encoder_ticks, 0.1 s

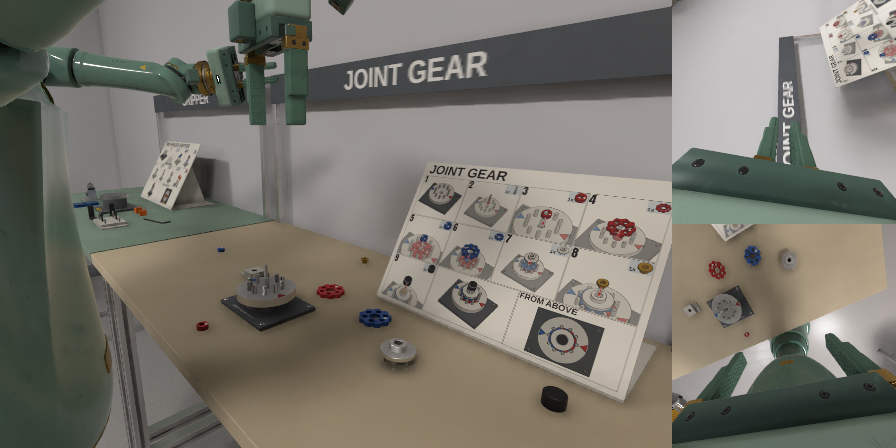R joints 130 20 -88 106 -95 115 -131, 358 -36 351, 0 0 -100, 0 -100 0, 110. L joints 29 109 -19 122 47 20 121, 494 321 445, 79 -61 6, 24 21 -95, 16. Torso joints 330. Base. Camera 180 -487 338, 49 84 -24, 86 -50 0
3525,2276,1046,3250,967,3357,559,110,2375,3289,1828,3432,2586,2275,3423,16,330,0,0,2048

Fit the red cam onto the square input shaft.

3526,2276,1046,3250,967,3359,559,110,2481,3234,1762,3423,2360,2409,3405,16,330,0,0,2048
